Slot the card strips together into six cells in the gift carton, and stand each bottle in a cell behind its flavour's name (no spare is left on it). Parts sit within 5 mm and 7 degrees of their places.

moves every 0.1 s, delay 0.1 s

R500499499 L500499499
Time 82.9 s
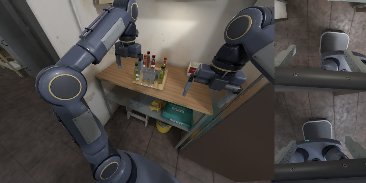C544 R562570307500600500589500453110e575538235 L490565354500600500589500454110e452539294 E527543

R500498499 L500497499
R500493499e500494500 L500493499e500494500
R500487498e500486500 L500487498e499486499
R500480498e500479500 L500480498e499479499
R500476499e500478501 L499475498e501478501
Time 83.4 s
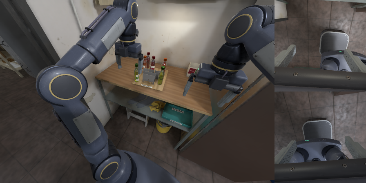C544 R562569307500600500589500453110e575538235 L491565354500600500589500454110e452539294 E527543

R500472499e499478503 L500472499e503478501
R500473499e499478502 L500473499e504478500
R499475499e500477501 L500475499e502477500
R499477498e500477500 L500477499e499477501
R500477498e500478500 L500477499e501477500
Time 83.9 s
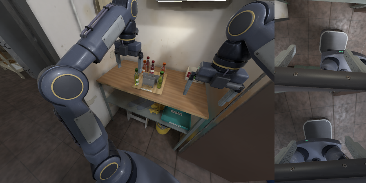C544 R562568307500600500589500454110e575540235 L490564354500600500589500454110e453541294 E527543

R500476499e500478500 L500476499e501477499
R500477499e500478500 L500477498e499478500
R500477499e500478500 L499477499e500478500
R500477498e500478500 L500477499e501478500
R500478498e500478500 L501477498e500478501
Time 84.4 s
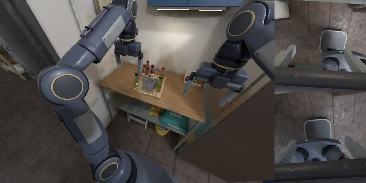C544 R562568307500600500589500453110e575540235 L490564354500600500589500454110e453540294 E527543

R500478499e500477500 L500477498e499478501
R500479499e500478500 L499478499e498478501
R500481499e500478499 L499481499e497478500
R500487498e501482498 L500487499e497482499
R499494498
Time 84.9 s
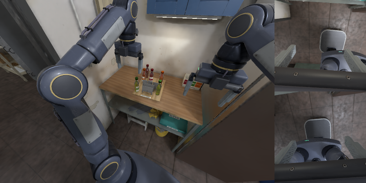C544 R562569307500600500589500454110e575539235 L490565354500600500589500454110e453541294 E527543

hold
R500499499
hold
hold
hold
B506500506
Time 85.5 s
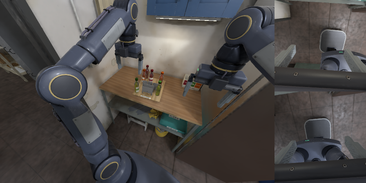C544 R562570307500600500589500453110e575538235 L490565354500600500589500454110e452539294 E527543

B516500516
B529501527
B540502537
B550503547
B557504554
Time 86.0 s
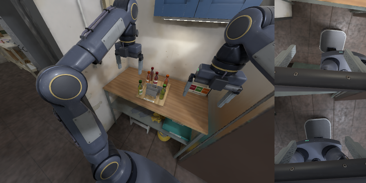C544 R562570307500600500589500453110e574538232 L491565354500600500589500454110e452540293 E527543

B565505561
B568505565
B568505565
B568505566
B565505562
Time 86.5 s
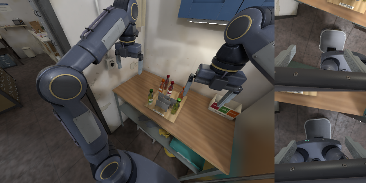C544 R562570307500600500589500453110e575538235 L490565354500600500589500454110e452540294 E527543

B559504556
B551503547
B543502541
B531501529
B518501518
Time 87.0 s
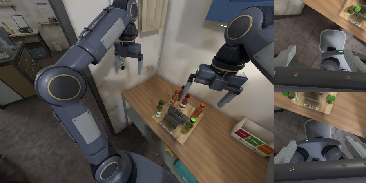C544 R562570306500600499589500454110e574538231 L490565353500600500589500454110e451539292 E527543

hold
hold
hold
hold
hold
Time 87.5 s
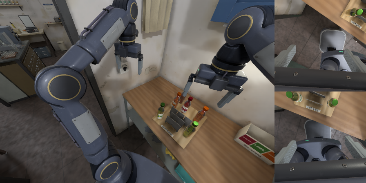C544 R562570307500600500589500454110e576538235 L490565354500600500589500454110e452539294 E527543

hold
hold
hold
E489501
E464503
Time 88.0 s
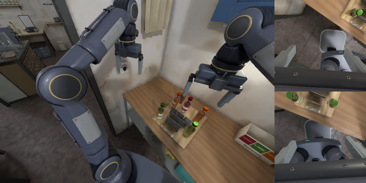C544 R562570307500600500589500454110e576538235 L490565354500600500589500454110e452539294 E527543

E430506
E397509
E373512
E363513
E368512
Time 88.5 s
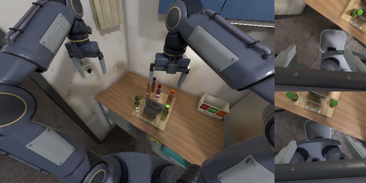C546 R523569326500600500600500495110e565538266 L438564339500600500600500495110e429539268 E503545

E389510
E424507
hold
hold
hold
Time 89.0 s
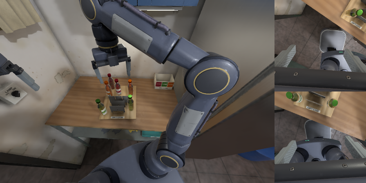C549 R476568326500600500591500541110e541537292 L395563299500600500591500541110e418538232 E476548

hold
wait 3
B501500500
B502499500
B504499500
R501500500 L501500500 B507498500
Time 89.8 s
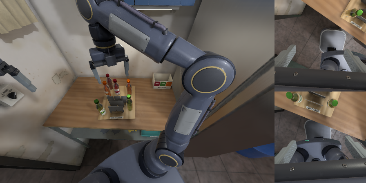C549 R475568326500600500591500542110e540537293 L394563298500600500591500542110e418538232 E475548

B509498500
B509497500
B509497500
B509497500
B509497500
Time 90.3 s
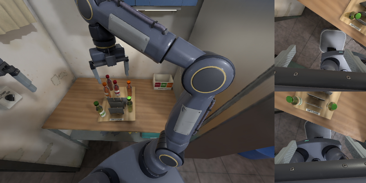C549 R475568326501600500591500542110e540537293 L394564298500600500591500542110e418538231 E475548

B508498500
B505499500
B503499500
hold
hold
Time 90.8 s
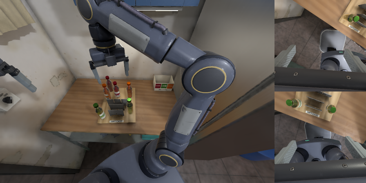C549 R475568326500600500591500542110e540537292 L394564298500600500591500542110e418538231 E475548

hold
hold
hold
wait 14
R500503502500498500497
R498507505500495500491
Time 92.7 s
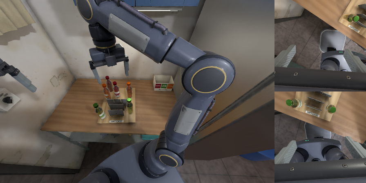C549 R475568326500600500591500542110e540537293 L394564298500600500591500542110e418538231 E475548

R496513509500491500500
R495516511500488500483
R494519514500485500500
R494522515500484500490
R493524516500484500500
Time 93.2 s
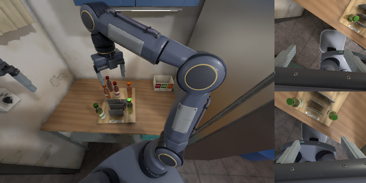C549 R472576332501600500581500559086e538537295 L394564298500600500591500542110e418538231 E475548

R493524516500484501492
R493524517501483501500
R494523518501483500492
R494522517500484500500
R493523517500484500492
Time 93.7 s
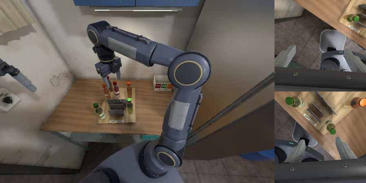C549 R468589341501600500560499580069e535539300 L394564298500600500591500542110e418538231 E475548

R493523516500484500500
R493523516500484501493
R493523516501484501500
R494524517501484500492
R494523516500484500500
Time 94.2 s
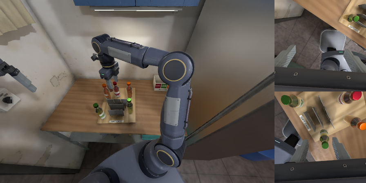C549 R464601350500600500534500594047e530542307 L394564298500600500591500542110e418538231 E475548

R493523516500484500492
R493523516500484501500
R494523516501485500495
R495526513501487500500
R496530509500489500500
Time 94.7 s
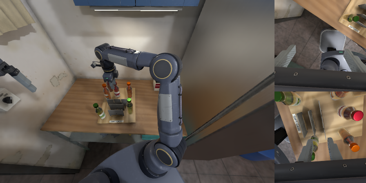C549 R461612358500600500509500600032e526547315 L394564298500600500591500542110e418538231 E475548

R498536505500493501500
R499540502500497501500
R501538500
R501534500
R501525500
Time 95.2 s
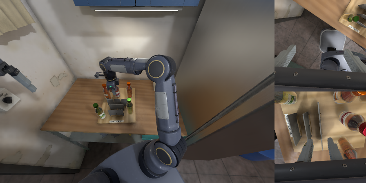C549 R459633361500600500498500600032e523552320 L394564298500600500591500542110e418538231 E475548

R501516499
R501507498
hold
hold
hold
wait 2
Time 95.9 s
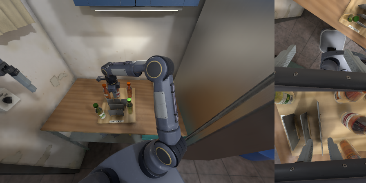C549 R459639361500600500499500600032e522554322 L394564298500600500591500542110e418538231 E475548

hold
R501499499
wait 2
R501504499
R502510499
R502518500
R502524500500499500500
R501530499
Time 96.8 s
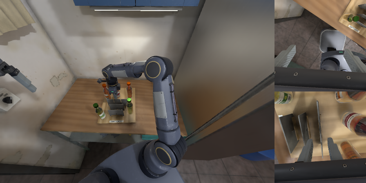C549 R459643361500600500499500600032e521554323 L394564298500600500591500542110e418538231 E475548

R500532499
R501531499
R501525500501500500500
R501518499
R501512499
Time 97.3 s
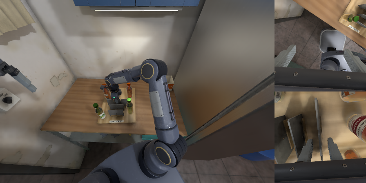C549 R460659361500600500498500600032e518559327 L394564298500600500591500542110e418538231 E475548

R501505499
hold
hold
R501499499500500500467
hold
hold
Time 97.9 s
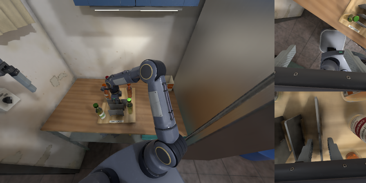C549 R460661361500600501498499600032e517561328 L394564298500600500591500542110e418538231 E475548

hold
hold
hold
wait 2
R500493499
R500484499
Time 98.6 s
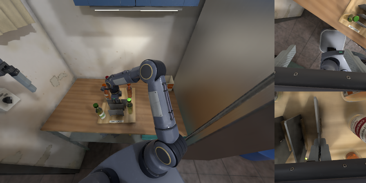C549 R460661361500600501498499600002e517560328 L394564298500600500591500542110e418538231 E475548

R500472499
R500465499
R500457500
R500452500
R500450500
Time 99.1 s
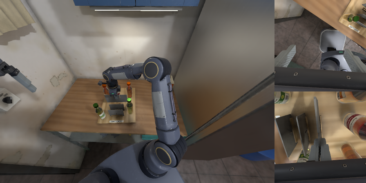C549 R459645361500600501498499600002e520556324 L394564298500600500591500542110e418538231 E475548

R500452499
R501453499
R502454499
R502454499
R504457500
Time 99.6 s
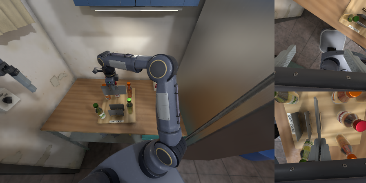C549 R459620361500600501498499600002e524550318 L394564298500600500591500542110e418538231 E475548

R512466505
R522477511
R532488517500501500500
R540495520
R542501521
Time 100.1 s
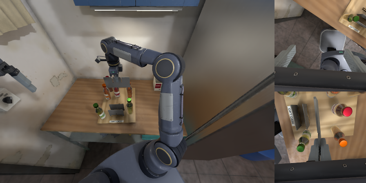C549 R469607367500600500498500600002e528548316 L394564298500600500591500542110e418538231 E475548

R542502522500501500500
R543502522
R542501520500501500500
R542500520
R542500520500501499500
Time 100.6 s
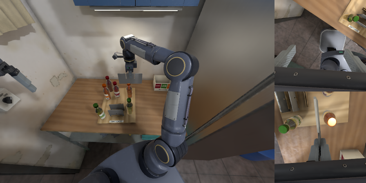C549 R489608377500600500499500600002e538547316 L394564298500600500591500542110e418538231 E475548

R542501521500501499500
R542502521
R543502520500501500500
R544500521501502500500
R544500522
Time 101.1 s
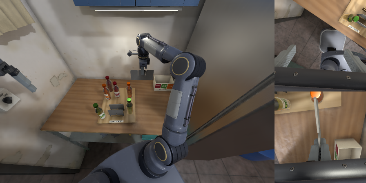C549 R513609389500600500501500600002e545549317 L394564298500600500591500542110e418538231 E475548

R542500522
R542501522500501500500
R543500523
R543501522
R542503521500501500500
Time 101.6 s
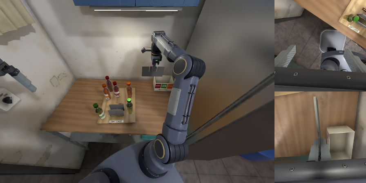C549 R535609401500600500503500600002e550554323 L394564298500600500591500542110e418538231 E475548

R539509520
R538515519
R536520518
R535521518
R533523518
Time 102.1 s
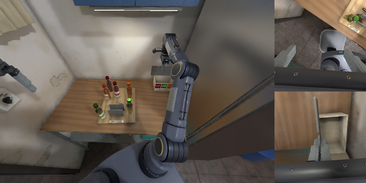C549 R555617411500600499504501600002e554565332 L394563298500600500591500542110e418538231 E475548

R531525518
R524526514
R515524509501500499500
R508518504
R503512501
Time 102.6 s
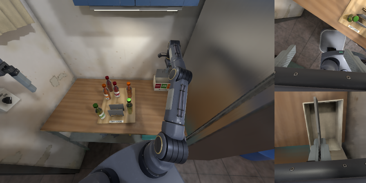C549 R567628418500600500504500600002e556579341 L394563298500600500591500542110e417538231 E475548

R501507499
hold
hold
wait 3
R499498498
hold
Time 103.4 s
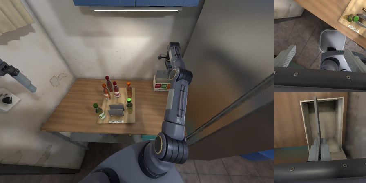C549 R568632419501600500504500600002e557580341 L394563298500600500591500542110e417538231 E475548

R499499498
hold
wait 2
R500502499
R500505499
R501510500500500501500
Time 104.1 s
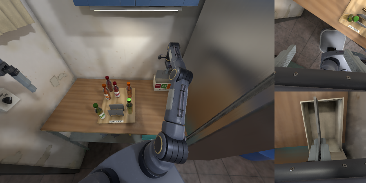C549 R567632419501600500504500600002e557580341 L394563298500600500591500542110e417538231 E475548

R501513500
R500517501
R499517501
R500519501
R500518502
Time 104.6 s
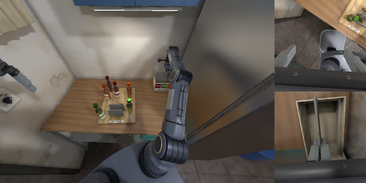C549 R568640420500600500504500600002e558582342 L394563298500600500591500542110e417538231 E475548

R500519502
R499518502
R500519500
R500519500
R501518500
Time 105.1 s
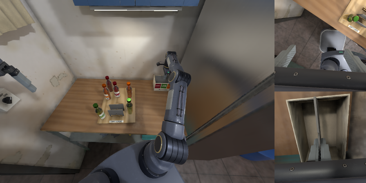C549 R568650421500600500504500600002e559586343 L394563298500600500591500542110e417538231 E475548

R501517500
R500516499
R499514499
R499510499
R500506499
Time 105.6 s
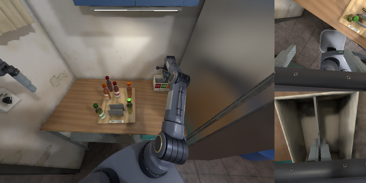C549 R568659422500600500504500600002e559589344 L394563298500600500591500542110e417538231 E475548

hold
hold
hold
R499499498
R499500498
R499501498
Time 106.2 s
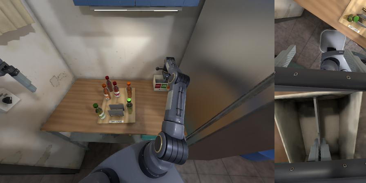C549 R568661422500600500504500600002e559590345 L394563298500600500591500542110e417538231 E475548

R499502498
R500503499
R500502499
R500501499
R500501498
